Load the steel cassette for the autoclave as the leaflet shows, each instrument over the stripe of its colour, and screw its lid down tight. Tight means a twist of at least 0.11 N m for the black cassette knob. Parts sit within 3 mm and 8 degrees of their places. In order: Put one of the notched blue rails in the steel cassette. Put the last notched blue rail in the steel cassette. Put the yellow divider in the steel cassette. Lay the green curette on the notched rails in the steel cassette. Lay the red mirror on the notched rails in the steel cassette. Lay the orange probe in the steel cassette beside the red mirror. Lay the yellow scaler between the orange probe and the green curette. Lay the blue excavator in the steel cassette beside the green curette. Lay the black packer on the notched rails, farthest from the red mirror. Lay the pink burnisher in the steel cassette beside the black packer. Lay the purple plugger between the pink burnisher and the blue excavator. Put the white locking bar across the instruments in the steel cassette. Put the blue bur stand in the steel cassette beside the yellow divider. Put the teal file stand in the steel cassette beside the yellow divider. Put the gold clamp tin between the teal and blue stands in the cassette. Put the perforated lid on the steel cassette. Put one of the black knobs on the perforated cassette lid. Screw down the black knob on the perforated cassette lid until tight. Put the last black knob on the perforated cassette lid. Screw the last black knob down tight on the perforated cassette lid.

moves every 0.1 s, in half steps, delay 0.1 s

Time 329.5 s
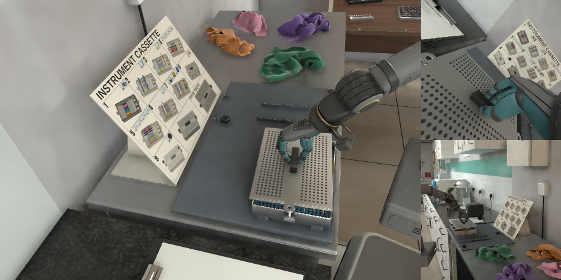C542 R534640387502600500406502535010t514527604i520549605m504551605e632569392

R510502499
hold
R501500502
Ri495482491m500489495
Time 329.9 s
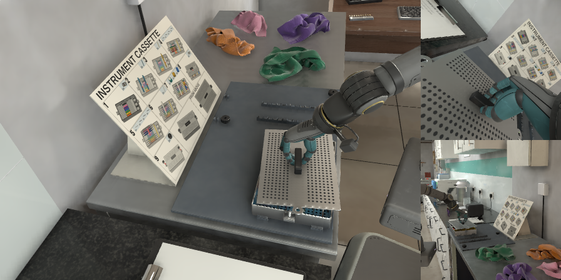C542 R536641387502600500406502535011t513527604i522548605m504552605e634569391

hold
hold
R500498503t507529487i498484493
R495496504
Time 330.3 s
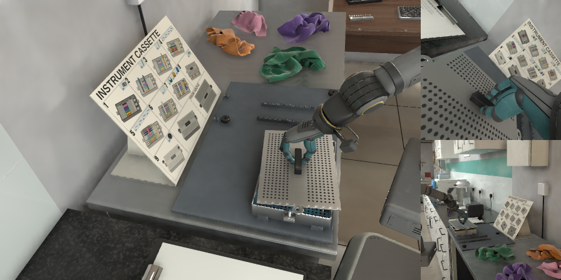C542 R536641387502600500406502534011t513527604i518549605m504552605e634569391

R491496505
R488494505
R491494505i502485494
R495490504503502500500
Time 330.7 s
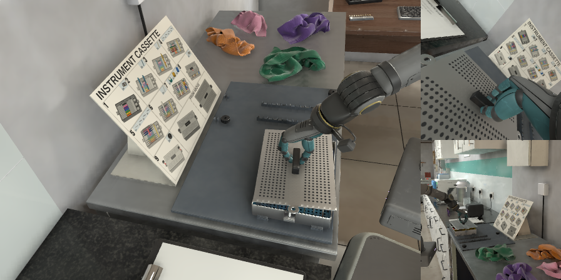C542 R535641387502600500406502534011t513527604i515550605m504552605e632569392

R497488503504502499500
R497486503507500499500t505528487i499483492
R498488501506500498500
hold
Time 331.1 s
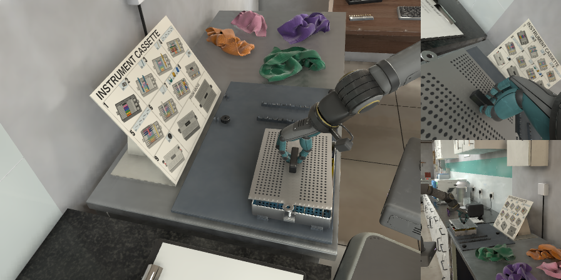C542 R534639387502600502406501535011t515528604i519550605m505552605e631569393

hold
R500496503t500528486i498481491m499492496
hold
Rt499527487i499482492
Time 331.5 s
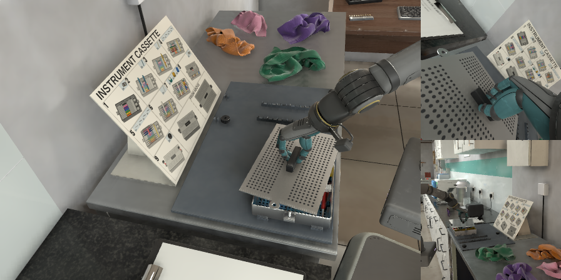C542 R534639387503600504406502535010t518528604i517550605m504549604e631569393

hold
hold
R501494504t495524489i504484494m501495498
R504492507t494521491i504486495m501496498
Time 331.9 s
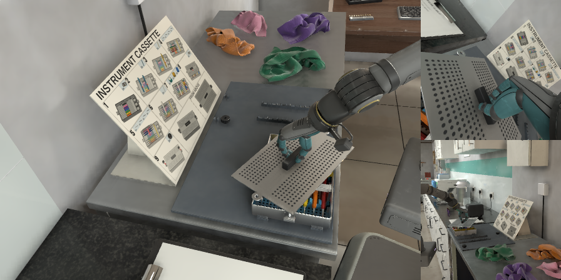C542 R534639388503600504406502535007t519529604i513551605m503548603e631569394

R503490510t493519492i503487495m501497499
R503492510t493517493i500487495
Rt496516494i499486495
R501496504t498516494i500488495m500492496
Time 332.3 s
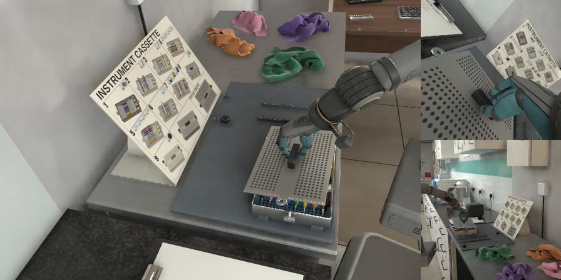C542 R534638389503600504406502535011t513528604i517551605m504552606e632569393

Rt500516494i500489496
Rt500516494i500490496m500493497
hold
hold
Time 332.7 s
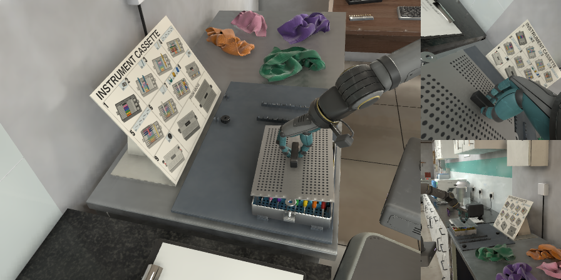C542 R534637389503600504406502535011t512527604i517550605m504552605e632569392

hold
Rt501516495i500491497
hold
hold
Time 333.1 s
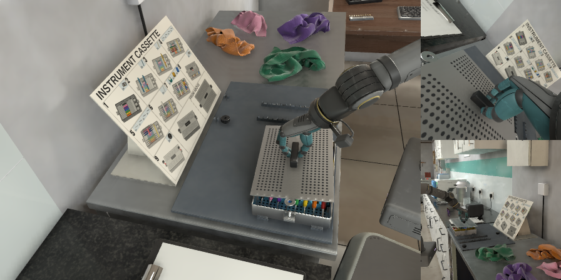C542 R534637389503600504406502535011t512527604i517550605m504552605e632569392

hold
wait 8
R501496502501500502500
R502496499
R502498499503500503500
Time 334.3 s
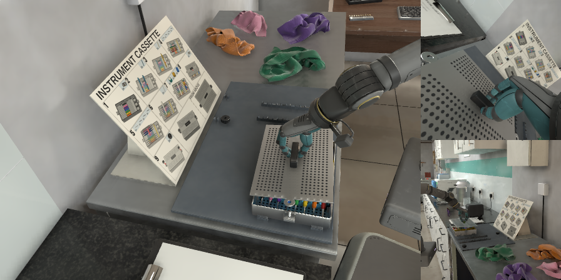C542 R534637389503600504406501535011t512527604i517550605m504552605e632569392

R503500497503502503500
R503500497503502503500
R503498497504502505500
R505498496504502505500
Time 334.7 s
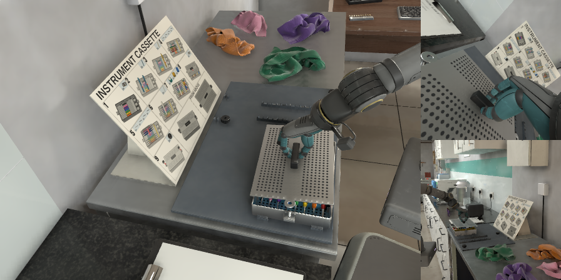C542 R535638388501600505407499536011t512527604i517550605m504552605e633569392

R505498496505504503500
R505500496
R503502497503502503500
R503502497503502503500
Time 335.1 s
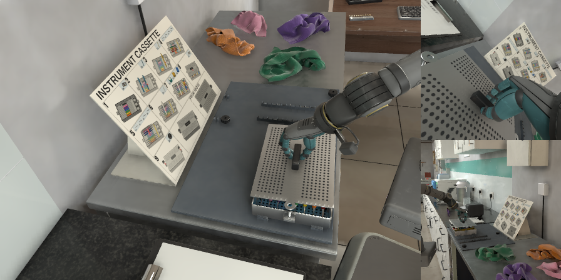C542 R535638387499600508407496537011t512527604i517550605m504552605e634569391

R505502496
R503502497
R502502499501500502500
hold
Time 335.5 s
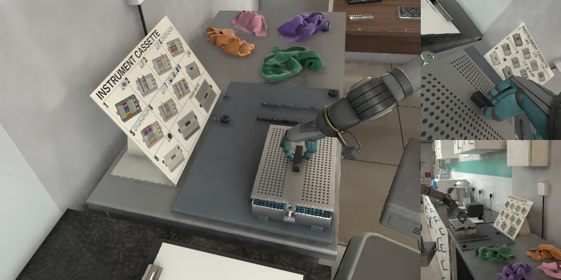C542 R536639387498600509408495538011t512527604i517550605m504552605e634569390

R501500502
R501498502
hold
hold
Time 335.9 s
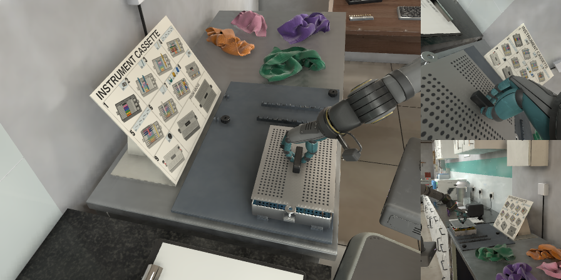C542 R536639386497599510408494538011t512527604i517550605m504552605e634569390

R501498502t502516494i500492497
R501500502500502500500
hold
R501502504
hold
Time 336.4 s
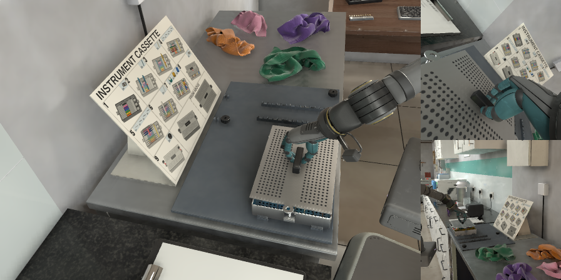C542 R536640386498599510408494538011t513527604i517551605m504552605e634569390

R501502504
hold
R500500503
R498500501
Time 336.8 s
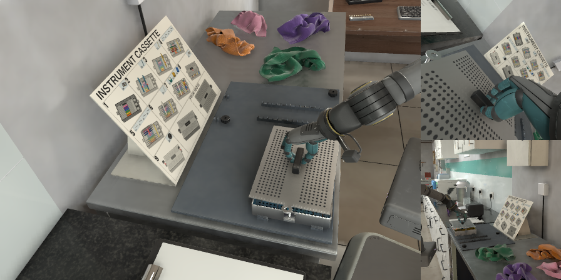C542 R536640387498599510408494539011t513527604i517551605m504552605e634569390

R498502501
R498502501
R500502503
R501502502
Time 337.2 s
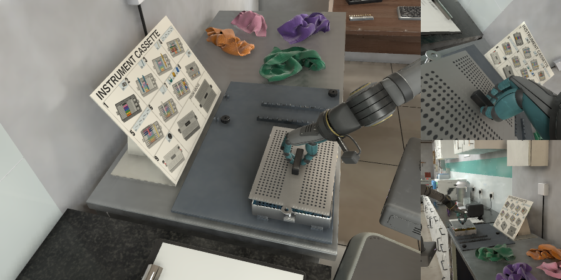C542 R536641387498599510408494539011t513527604i517551605m504552605e633569391

R501496502
hold
hold
R500498503
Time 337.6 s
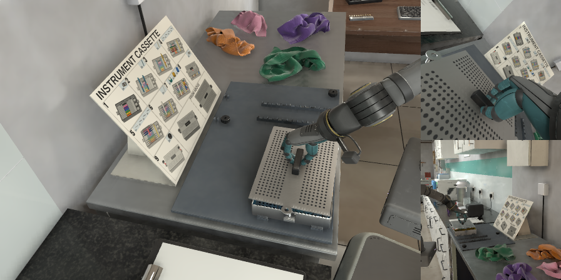C542 R536641387498599510408494539011t513528604i517551605m504552605e633569391

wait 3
R500498503500498500500
R500498503500496500500
hold
R498498501500496500500
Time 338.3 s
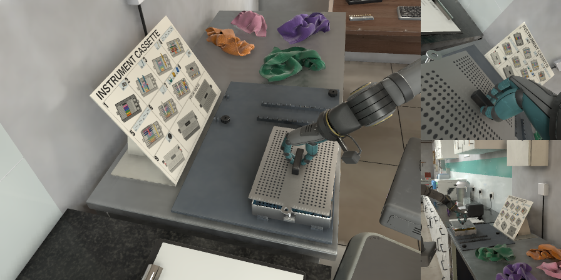C542 R536641387497599510408494538011t513527604i517551605m504552605e634569390

R498498501500496500500
R498498501500494500500t499515495i500491497
R500496503500494500500
R500498503
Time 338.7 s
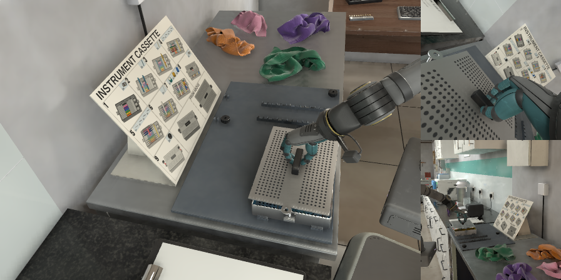C542 R536641387497599510407494535011t513527604i518551605m504552605e634569390

R500498503500496500500
R500498503500496500500
hold
hold
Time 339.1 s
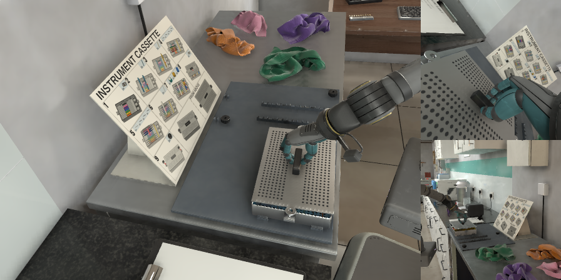C542 R536641387497599510406494533011t513527604i518550605m504552605e634569390

hold
hold
R500498500
R500498500502502499500
R500500500
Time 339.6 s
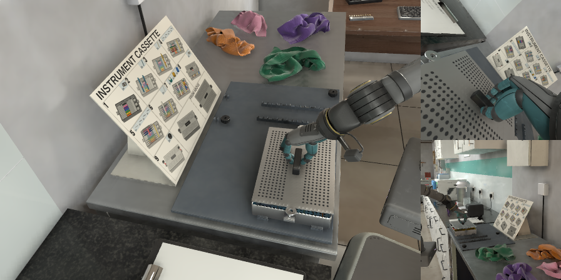C542 R536641387497599510406494532011t513527604i518550605m504552605e634569390

hold
R501500502500502500500
hold
hold
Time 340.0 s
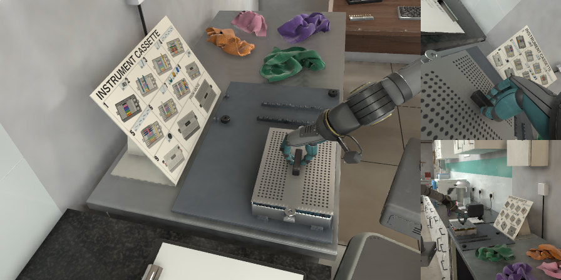C542 R536641387498599511406494534011t513527604i518550605m504552605e634569390

R500500503
R500502503
hold
R501502502
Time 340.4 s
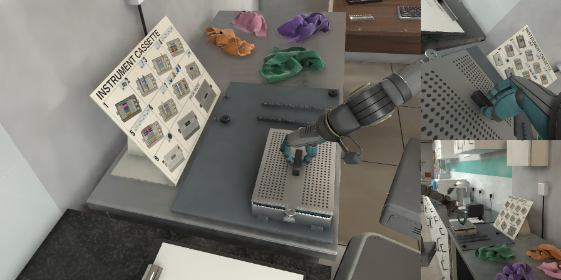C542 R536642387498599511406494534011t512527604i518550605m504552605e633569391

R501502502
R500502503
R500502503
hold
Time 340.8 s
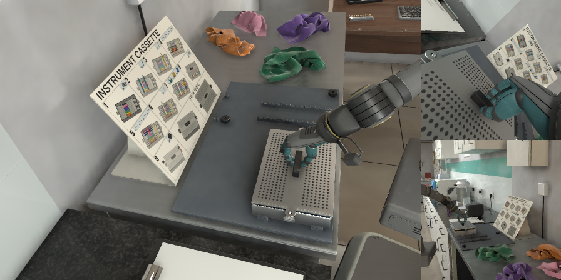C542 R536643387498599511406494534011t512527604i518550605m504552605e633569391

hold
Rt501516494
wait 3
R500500503
hold
R500502500498502501500
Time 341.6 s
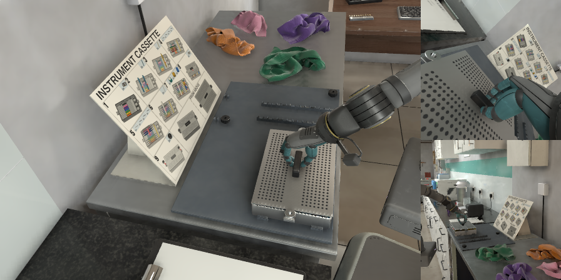C542 R536643387498599511406494534011t513527604i518551605m504552605e633569391

R500502500
R500502500
R500502503
R501502502
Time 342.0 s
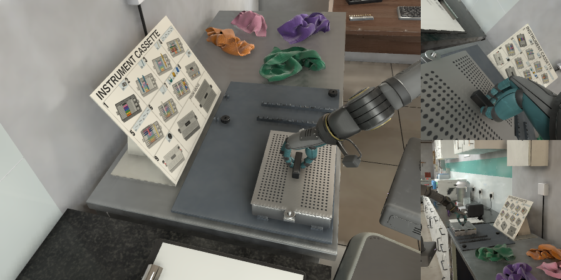C542 R536644387497599511406494534011t513527604i518551605m504552605e633569391

hold
R500500500
R500500500
R501502502
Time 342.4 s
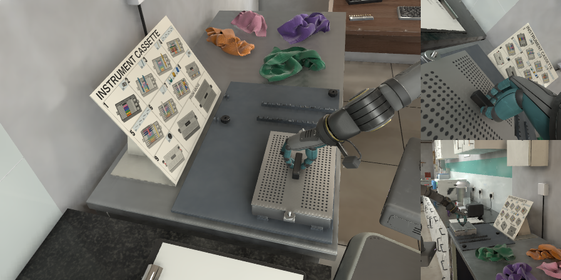C542 R536644387497599510406494535011t513527604i518551605m504552605e632569392

R501502502
R500502503
hold
R500500503
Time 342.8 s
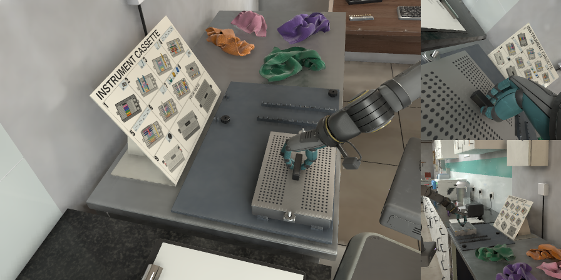C542 R536645386497599510406494535011t513527604i518551605m504552605e632569392

R501500502
R501500502
R501500502
R500502503
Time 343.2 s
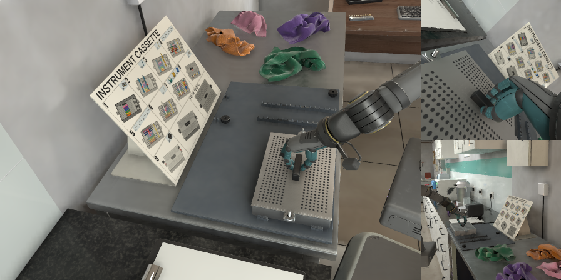C542 R536646387497599510406494535011t513527604i518551605m504552605e632569392

hold
hold
R500498503
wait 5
Rt501510497i500495498m500496498
Rt500502500i500499500m500499500
Rt500499500i500501500m500501500
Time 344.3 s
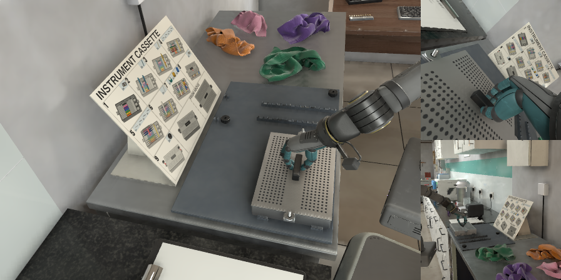C542 R536645387497599510406494535013t513526605i518551605m504552605e632569392

Rt500499500i500501500m500501500
Rt500499500i500502500m500502500
Rt500498500i500503500m500503500
Rt500497500i500503500m500503500
hold
Ri500502500
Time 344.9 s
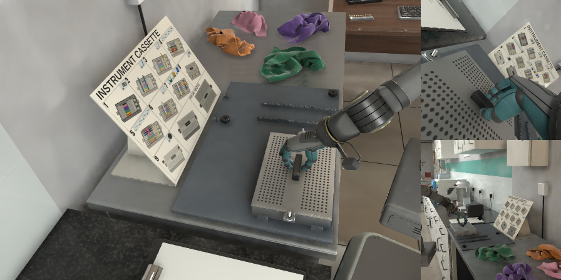C542 R536645387497599510406494535019t513523605i518555605m504556605e632569392

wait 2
R500498500i499501500
R500496500
R501488502
R500478503
R501468502
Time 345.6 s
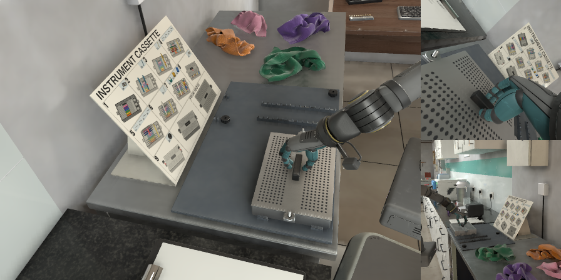C542 R536645386497599510406494535022t513522605i517557605m504556605e632569392

R501466502
R501476502
hold
hold
